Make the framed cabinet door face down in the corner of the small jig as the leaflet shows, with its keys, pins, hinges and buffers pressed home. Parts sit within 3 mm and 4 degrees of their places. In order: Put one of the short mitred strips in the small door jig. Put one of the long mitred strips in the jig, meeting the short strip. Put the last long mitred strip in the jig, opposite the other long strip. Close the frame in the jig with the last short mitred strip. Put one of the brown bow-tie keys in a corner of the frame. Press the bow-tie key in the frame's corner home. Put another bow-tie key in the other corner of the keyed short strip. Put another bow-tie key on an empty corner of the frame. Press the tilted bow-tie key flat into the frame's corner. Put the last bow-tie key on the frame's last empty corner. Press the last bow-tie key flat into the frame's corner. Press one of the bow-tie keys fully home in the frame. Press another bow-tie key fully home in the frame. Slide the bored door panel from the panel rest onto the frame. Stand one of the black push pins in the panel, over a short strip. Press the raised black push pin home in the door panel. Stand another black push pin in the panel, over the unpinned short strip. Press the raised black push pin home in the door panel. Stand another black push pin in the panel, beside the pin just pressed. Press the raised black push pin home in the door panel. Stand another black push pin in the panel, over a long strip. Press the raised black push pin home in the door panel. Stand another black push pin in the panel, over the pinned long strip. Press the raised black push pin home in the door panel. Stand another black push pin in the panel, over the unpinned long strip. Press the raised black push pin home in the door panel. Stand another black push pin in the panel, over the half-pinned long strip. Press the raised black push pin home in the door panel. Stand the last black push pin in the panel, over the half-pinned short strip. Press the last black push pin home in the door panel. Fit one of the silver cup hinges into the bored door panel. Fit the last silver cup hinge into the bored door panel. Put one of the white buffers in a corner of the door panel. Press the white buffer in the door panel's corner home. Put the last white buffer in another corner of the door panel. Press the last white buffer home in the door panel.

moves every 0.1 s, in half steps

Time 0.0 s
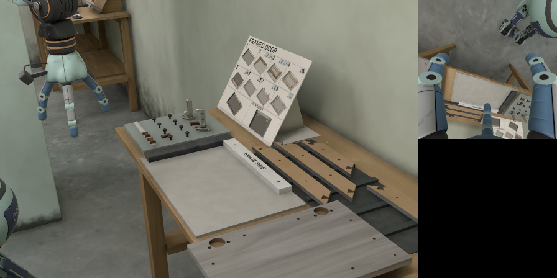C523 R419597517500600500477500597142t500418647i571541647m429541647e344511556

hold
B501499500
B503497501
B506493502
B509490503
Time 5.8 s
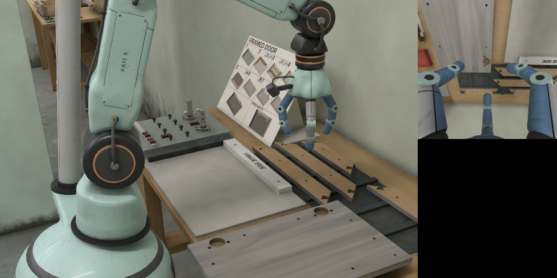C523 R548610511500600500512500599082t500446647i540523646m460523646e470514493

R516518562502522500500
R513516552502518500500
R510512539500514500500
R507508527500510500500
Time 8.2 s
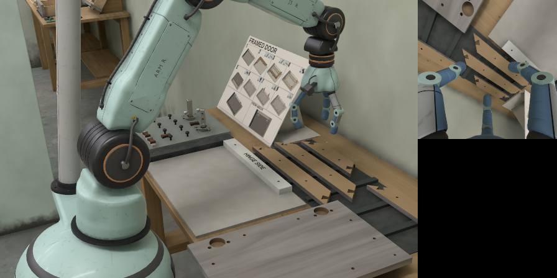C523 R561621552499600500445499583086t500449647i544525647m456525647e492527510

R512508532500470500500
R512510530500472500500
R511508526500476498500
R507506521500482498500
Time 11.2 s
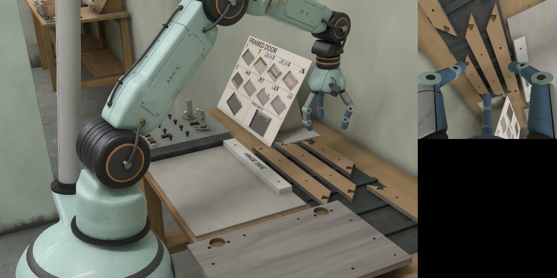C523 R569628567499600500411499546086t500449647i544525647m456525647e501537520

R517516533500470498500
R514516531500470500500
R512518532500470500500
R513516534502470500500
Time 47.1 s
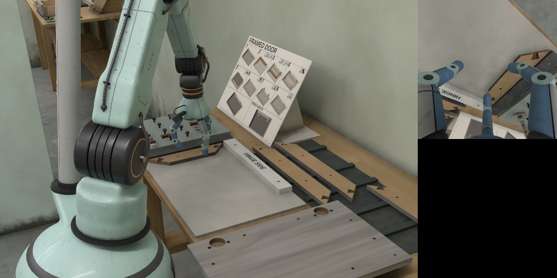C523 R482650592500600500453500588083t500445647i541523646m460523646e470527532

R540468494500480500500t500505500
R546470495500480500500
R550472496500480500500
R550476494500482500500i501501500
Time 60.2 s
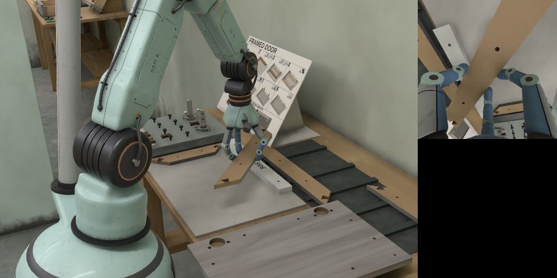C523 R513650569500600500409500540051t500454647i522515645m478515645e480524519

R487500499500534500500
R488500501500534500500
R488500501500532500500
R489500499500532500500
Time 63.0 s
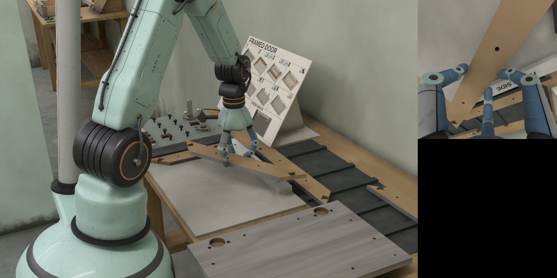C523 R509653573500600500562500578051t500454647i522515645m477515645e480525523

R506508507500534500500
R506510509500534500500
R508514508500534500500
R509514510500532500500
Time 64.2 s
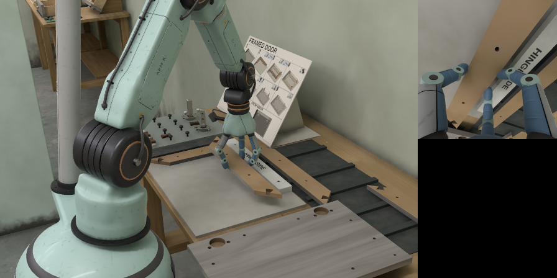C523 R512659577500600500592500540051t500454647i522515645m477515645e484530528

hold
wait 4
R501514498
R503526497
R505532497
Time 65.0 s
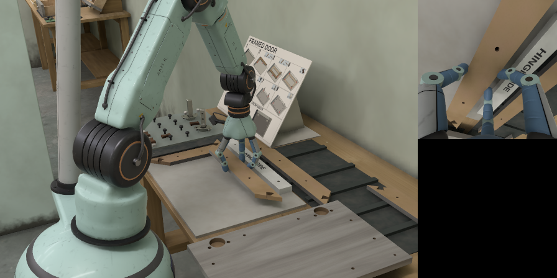C523 R513662576500600500592500540051t500454647i522515645m477515645e485531529

R505528497
R503518497
hold
hold
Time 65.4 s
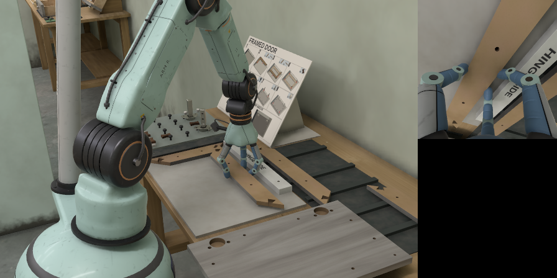C523 R513666576500600500592500540051t500454647i522515645m477515645e487533531

hold
hold
R500502500
hold
R502504500
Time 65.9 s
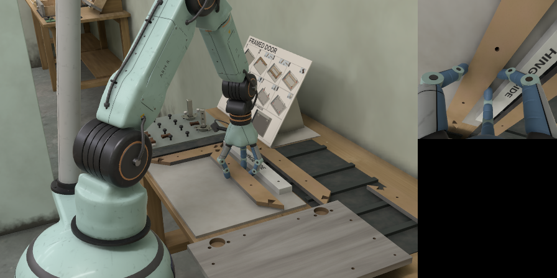C523 R513666576500600500592500540051t500454647i522515645m477515645e487534531

R502504500
R501506498
R500504498
R500504500
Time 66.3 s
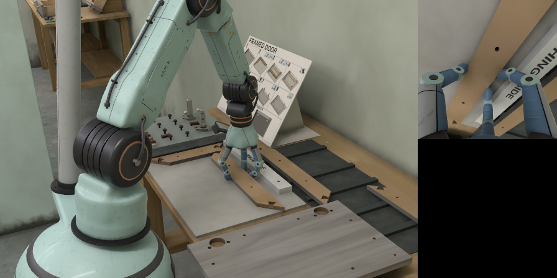C523 R514667576500600500592500540051t500454647i522515645m477515645e487534532

R500504500
R500504500
R500504500
R498504500
R500498500
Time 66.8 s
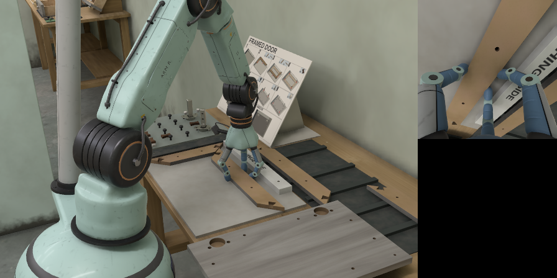C523 R514668576500600500592500540051t500454647i522515645m477515645e488535532

R500498500
hold
hold
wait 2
R500500500t500516497i498493499m501493499
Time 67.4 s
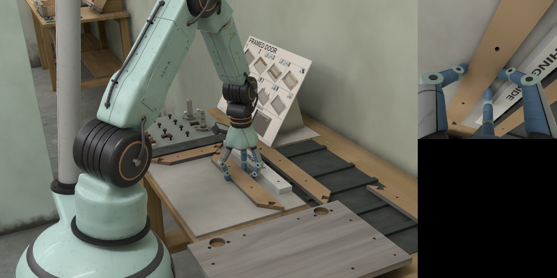C523 R514668576500600500592500540051t500454647i522515645m477515645e487535532

Rt500504500i500498500m500498500
Rt500498500i501501500m499501500
Rt500496500i504501500m496501500
Rt500494500i509503500m491503500
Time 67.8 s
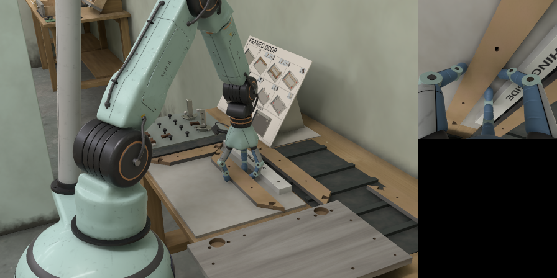C523 R514668576500600500592500540057t500451647i524517645m476517645e488535532

Rt500491500i519508501m481508501
Rt500496500
Rt500502500i510505501m490505501
Rt500507500m496501500
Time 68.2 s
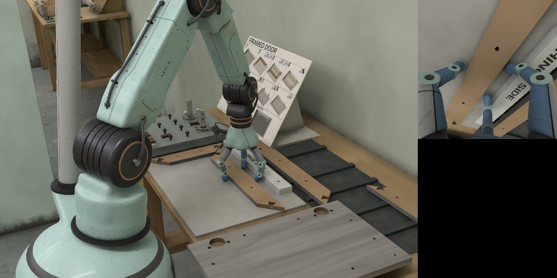C523 R514668576500600500592500540082t500447647i541524646m459524646e487535532

Rt500506500i501500500
hold
hold
R500488500i501500500
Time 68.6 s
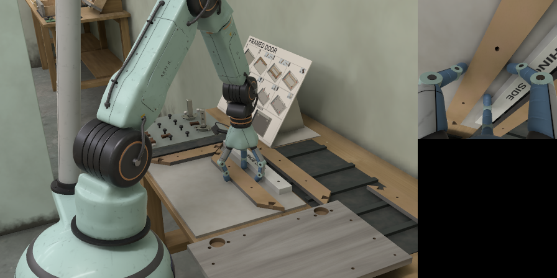C523 R514668576500600500592500540080t500451647i541524646m458524646e487535532

R500476500
R500470500
R500474500
R500484502
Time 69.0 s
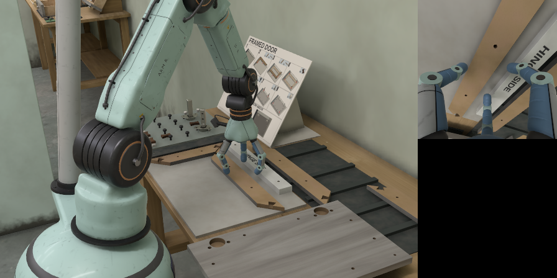C523 R514662576500600500592500540080t500452647i542524646m458524646e485532529

hold
hold
R500500500
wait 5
R497500486t500495500i504502500m496503500
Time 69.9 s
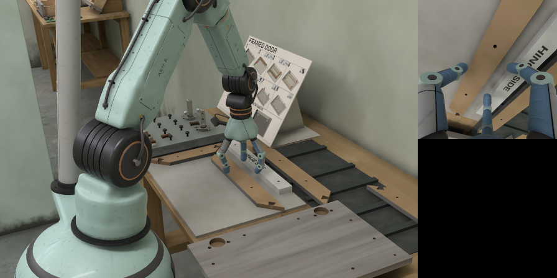C523 R514662576500600500592500540081t500452647i542524646m458524646e485531529

R493500473t500484500i515508500m486509500
R489498457500498500500t500473500i524514500m476514500
R486500446500496500500t500472499i524514500m476514500
R483500442500494500500t500483500i516510500m483509500
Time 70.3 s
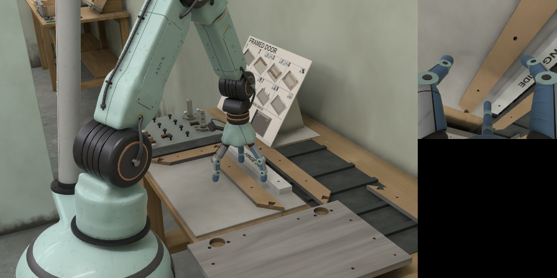C523 R511662567500600500591500541132t500426647i564537647m437537647e484528525

R484500444t500493500
R484500444500496500500t500498500i502501500m498501500
R485502442
R485500442498496500500
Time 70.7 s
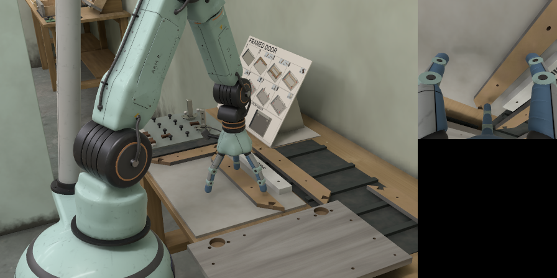C523 R508662553500600501590499544142t500418647i571541647m429541647e482524518

R486500446498496500500
R486506452500496500500
R488510460500496500500
R490510469
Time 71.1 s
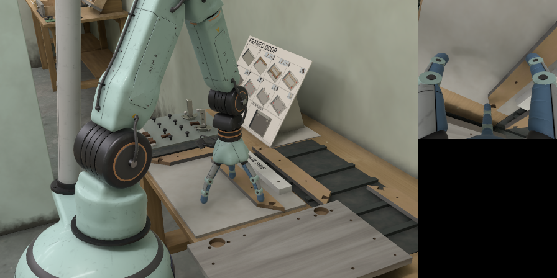C523 R505663543500600501588499547142t500418647i571541647m429541647e481522514

R493508479498498500500
R498504490
R499502496
hold
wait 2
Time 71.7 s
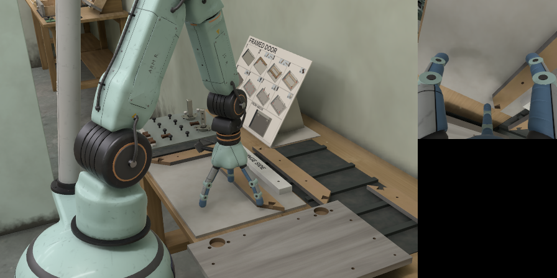C523 R504664541500600500588500548142t500418647i571541647m429541647e481522513

R500502500
R500504500
R500506500
R500508500
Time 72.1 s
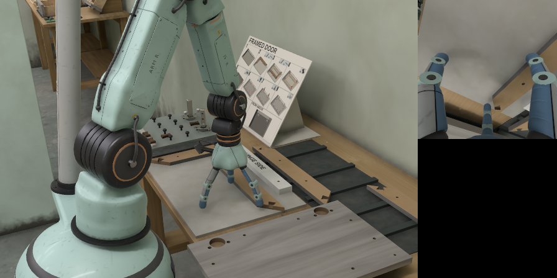C523 R504665541500600500588500548142t500418647i571541647m429541647e482522514

R500510500
R500508500
R500508500
R500508500
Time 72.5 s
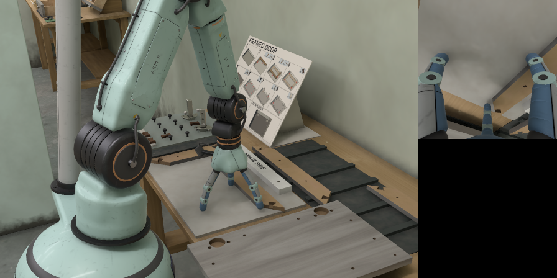C523 R504667541500600500588500548142t500418647i571541647m429541647e483524515

R500506502
hold
hold
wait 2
R502500501
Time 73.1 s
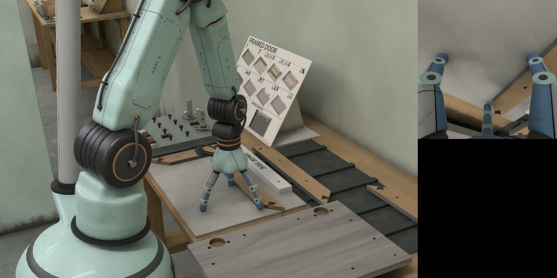C523 R504668541500600500588500548142t500418647i571541647m429541647e484524516

R505500503
R507500502
R509500502
R507502504
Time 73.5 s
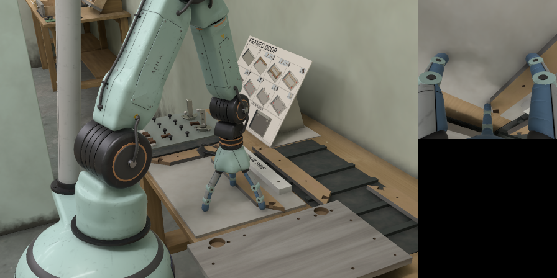C523 R506668542500600500588500548142t500418647i571541647m429541647e484524516

R507502504
R507500504
R507498504
R507500504
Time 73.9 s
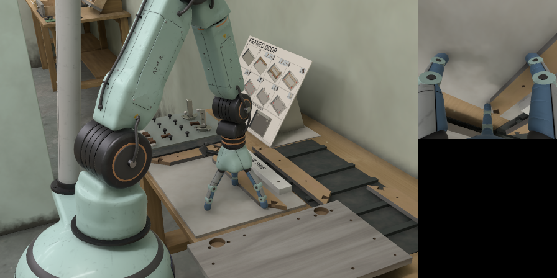C523 R507668543500600500588500548142t500418647i571540647m429541647e485525517

R507500504i500501499
R510500506
R509500504
R507500504i501502499
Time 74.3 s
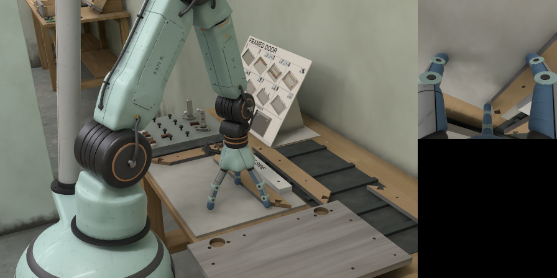C523 R509668544500600500588500548142t500418647i571540646m429541647e486525517

R507500504
R509500502
R509500502
R507500504i500501500
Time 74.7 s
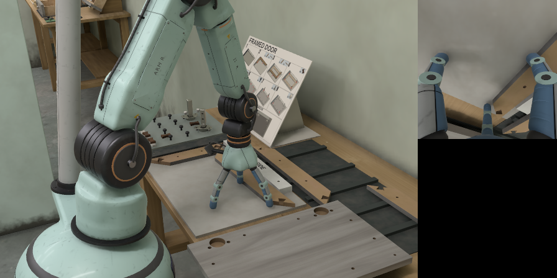C523 R511668544500600500588500548142t500418647i571541646m429541647e486526517

R507500504
R507500504
R507500504
R507500504i500502501
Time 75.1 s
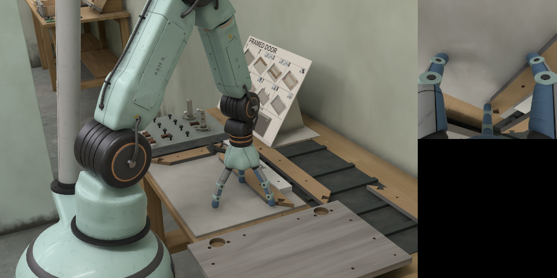C523 R512668545500600500588500548142t500418647i572540646m429541647e487526518

R507500504
hold
Ri499504499
R502502501
Ri499505499
Ri499505499
Ri499506499
hold
Ri499507499m501501500
Ri499507498
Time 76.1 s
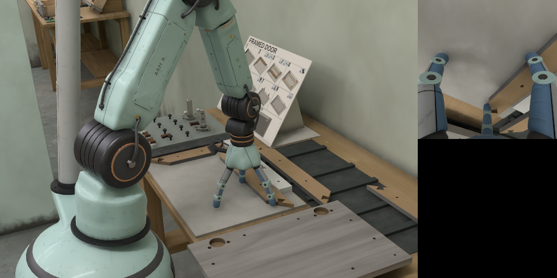C523 R513668546500600500587500548142t500418647i571539647m429540647e487527518

hold
Ri499507498
Ri499508499m501502500
R501500504i499508499
R498500507
R496500509i499508498
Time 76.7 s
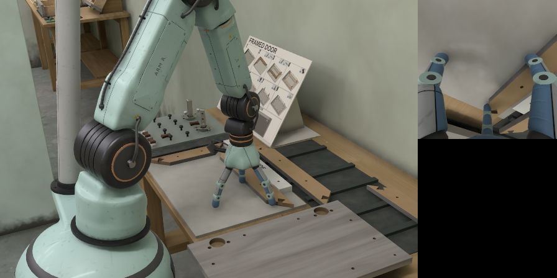C523 R512668546500600500588500548142t500418647i569541647m428541646e487527518

R497500511m502501500
R497500511i502507498m503501500
R497500511
R497500513i504507497m503501500
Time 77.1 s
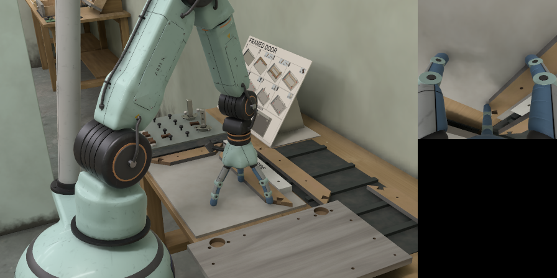C523 R511668548500600500588500548142t500418647i569542647m428541646e487527519

R497500513
R497500513i504506497m503502501
R497500513
R499500513i504505498
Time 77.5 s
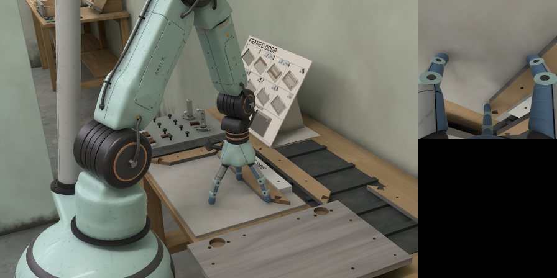C523 R510668550500600499588500548142t500418647i570542647m429541646e486527520

R499500513
R499500513i504504498
R501498512
Ri502504498
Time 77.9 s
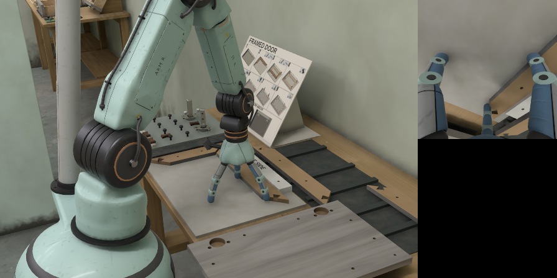C523 R509668552500600499588500548142t500418647i572542646m429541646e486527521

R503500505m503502501
R503500505
hold
Ri501505498
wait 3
Rm503503501
hold
Ri501505499m504504500
hold
